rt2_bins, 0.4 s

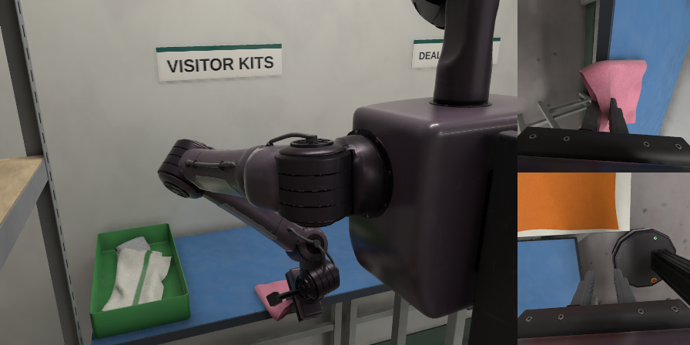R 311 -270 131, 0 0 -100, -100 4 0, 30. L 401 90 9, 68 -5 -73, 73 -5 68, 14. Base. Camera -385 486 628, 89 -35 -30, -38 -92 -3

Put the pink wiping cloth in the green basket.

0 128 128 128 128 128 128 186 124 129 131 128 128 128 241 128 128 128
